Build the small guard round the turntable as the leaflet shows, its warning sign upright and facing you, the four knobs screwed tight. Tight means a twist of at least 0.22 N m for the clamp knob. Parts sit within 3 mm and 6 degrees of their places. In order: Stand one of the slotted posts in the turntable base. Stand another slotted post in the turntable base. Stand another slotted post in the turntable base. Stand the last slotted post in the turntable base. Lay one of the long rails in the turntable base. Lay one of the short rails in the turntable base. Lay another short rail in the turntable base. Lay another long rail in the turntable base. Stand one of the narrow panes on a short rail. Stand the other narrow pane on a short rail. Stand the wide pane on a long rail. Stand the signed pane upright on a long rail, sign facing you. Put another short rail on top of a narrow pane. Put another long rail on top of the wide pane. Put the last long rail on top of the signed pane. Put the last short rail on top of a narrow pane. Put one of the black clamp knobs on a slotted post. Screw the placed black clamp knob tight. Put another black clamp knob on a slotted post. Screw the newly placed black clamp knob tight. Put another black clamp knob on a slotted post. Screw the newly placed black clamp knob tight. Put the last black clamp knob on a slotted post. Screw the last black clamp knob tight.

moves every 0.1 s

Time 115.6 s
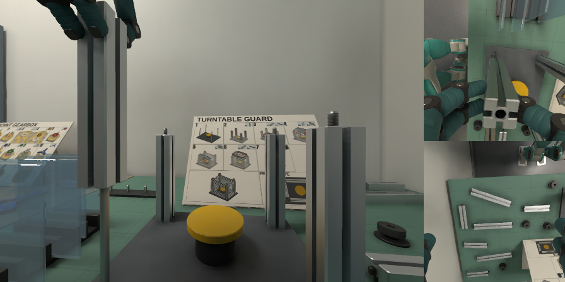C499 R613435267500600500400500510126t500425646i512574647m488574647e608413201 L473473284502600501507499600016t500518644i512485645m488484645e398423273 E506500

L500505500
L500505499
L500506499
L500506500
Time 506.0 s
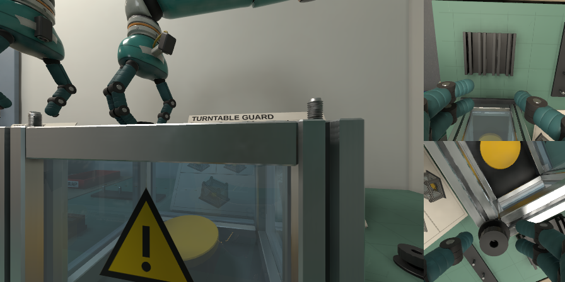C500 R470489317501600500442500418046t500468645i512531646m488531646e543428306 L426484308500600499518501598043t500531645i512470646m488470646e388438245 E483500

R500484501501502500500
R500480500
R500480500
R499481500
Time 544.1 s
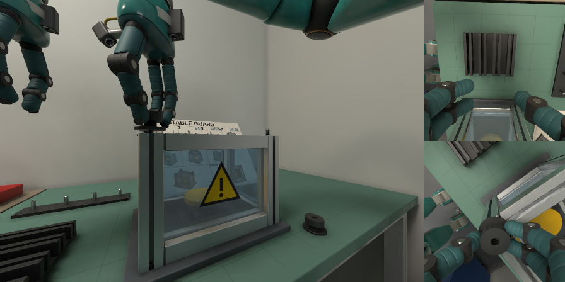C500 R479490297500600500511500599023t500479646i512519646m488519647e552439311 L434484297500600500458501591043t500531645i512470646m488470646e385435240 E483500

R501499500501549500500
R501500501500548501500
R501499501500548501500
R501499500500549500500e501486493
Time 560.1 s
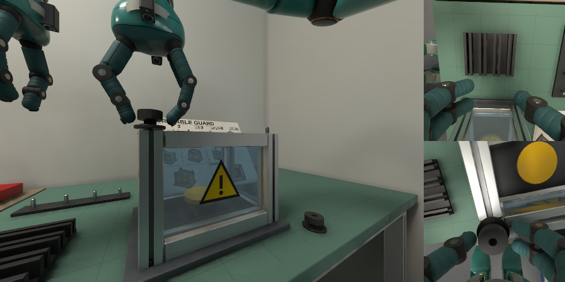C501 R483491298500600501592500540038t500472646i512527647m488527646e556437310 L436484297500600499458501591043t500531645i512470646m488470646e388436241 E483500

R499499499500448500500e499510505
R500502500500448499500e497512505
R500500500500448499500e497512505
R500500500500448500500e497513505
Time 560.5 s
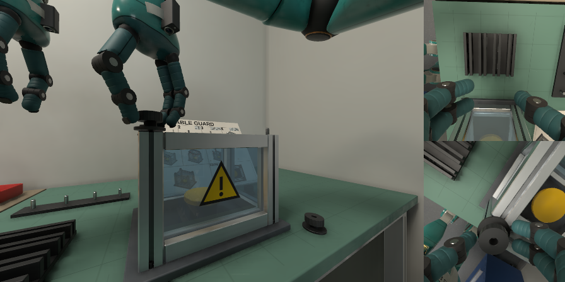C501 R482491298500600500545499589038t500472646i512527647m488527646e555443313 L436485297500600499458501591043t500531645i512470646m488470646e388436241 E483500

R500499500500448500500e498510504
R500502500500448499500e497511504
R500499500500448500500
R500500500499448500500
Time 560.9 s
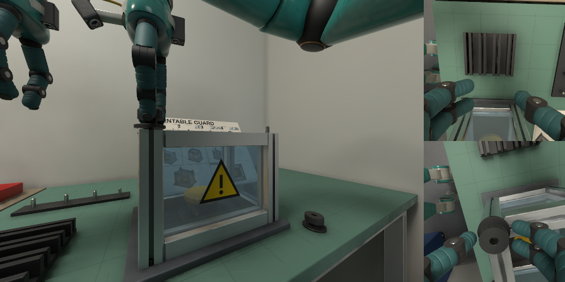C501 R482490298500600501460500592038t500472646i512527647m488527646e554446314 L436484297500600500458500591043t500531645i512470646m488470646e388436241 E483500

R500500500500447499500e499503501
R500500500500452499500e501497499
R500499500500463500500e501498499
R500501500500476500500
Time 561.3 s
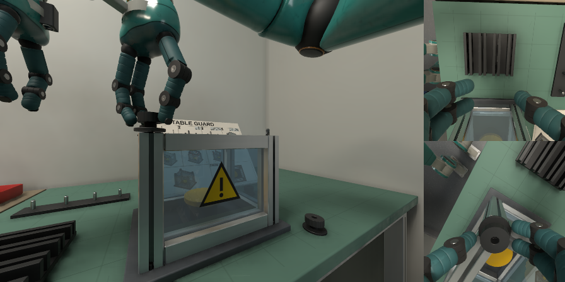C500 R479490297500600500411500545038t500472646i512527647m488527646e551447314 L434484297500600500458500591043t500531645i512470646m488470646e385434240 E483500

R500501500500489500500
hold
hold
hold
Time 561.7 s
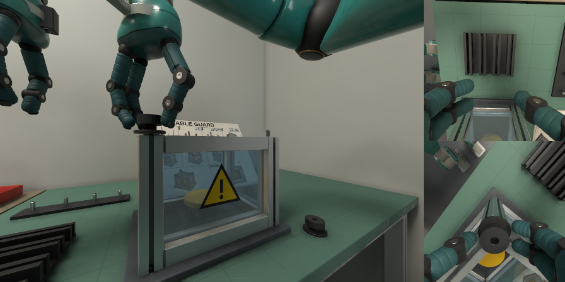C500 R479491297500600500407500536038t500472646i512527647m488527646e550449314 L434485296500600500458501591043t500531645i512470646m488470646e385435240 E483500

hold
Rt500504500i500496500m500497500
Rt500505500i500495500m500495500
Rt500505500i500494500
Rt500505500i500494500m500495500
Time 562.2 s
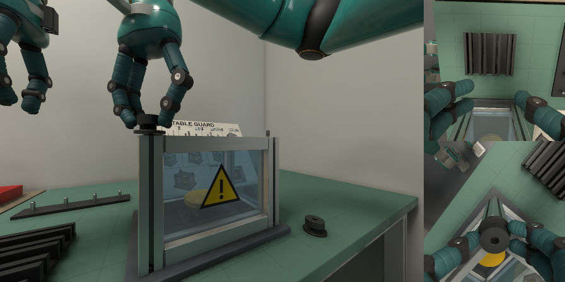C500 R479491297500600500407500536029t500476646i512522647m488523646e550449314 L434485297500600500458500591043t500531645i512470646m488470646e385435240 E483500

Rt500505500i500494500m500495500
Rt500501500i500494500m500495500
Rt500500499i500499499m500495500
Rt500505498i500496498m500498499
R501501500500501500500t500510497i500494498m500496499
R501500500500509500500t500514495i500491497m500494497
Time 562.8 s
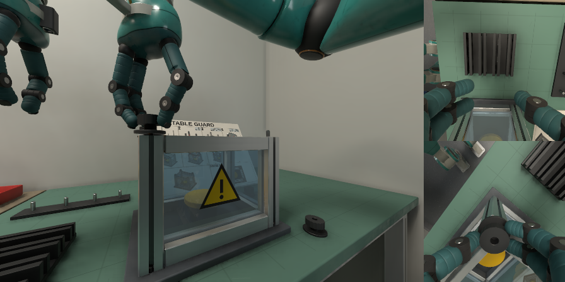C500 R479491297500600500407500537024t500478645i512519647m488519647e551449314 L434485297500600500458500591043t500531645i512470646m488470646e385435240 E483500

R500500500500520500500t500513496m500493497
R500500500500533500500m500492497
R500500500500543500500
R500500500500547500500e503488497
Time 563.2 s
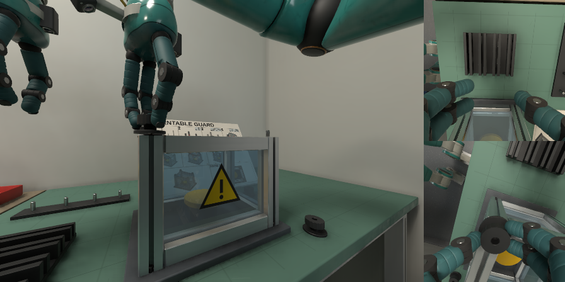C500 R479491297500600500433500574023t500479645i512519647m488519646e551446313 L434485297500600500458500591043t500531645i512470646m488470646e385435240 E483500

R500500500500548500500e503487496
R500500501500549500500e503489497
R500500501500549501500e503488495 Le501497499
R500500501500549501500
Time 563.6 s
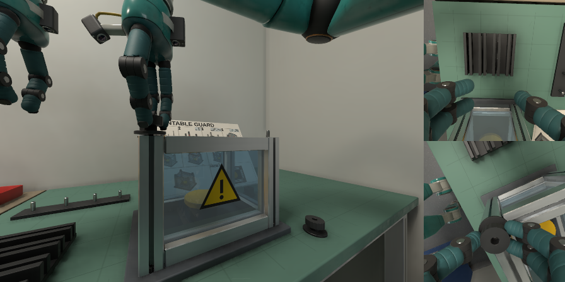C500 R479491297500600500500500600023t500479645i512519646m488519646e552441311 L434485297500600500458500591043t500531645i512470646m488470646e386435240 E483500

R500500501500549500500
R500500501501548500500
R500500501501548500500e502487494
R500500501500549500500e502486493
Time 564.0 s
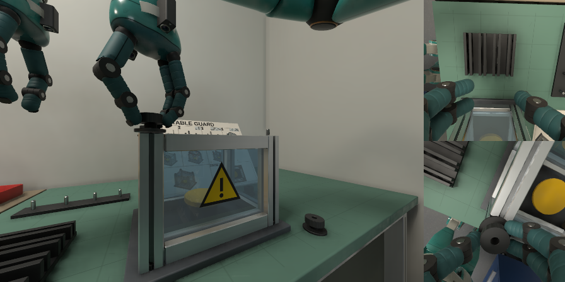C500 R479491297500600501566500575023t500479645i512519646m488519646e553436309 L434484297500600500458500591043t500531645i512470646m488470646e386434240 E483500

R500499501500549500500
R501499501500549500500
R501500500500549500500
R501500500500548500500e501487492
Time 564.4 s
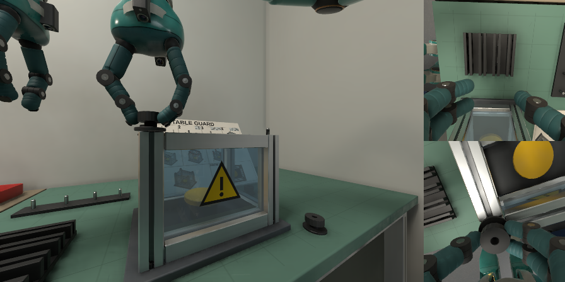C501 R482491298500600500598500520023t500479645i512519646m488519646e556432307 L436485297500600500458500591043t500531645i512470646m488470646e389435241 E483500

R501500500501548500500e501485491
R501500500501549500500e501487492
R501500500500549500500e501487492
R501500500500548500500e500488491
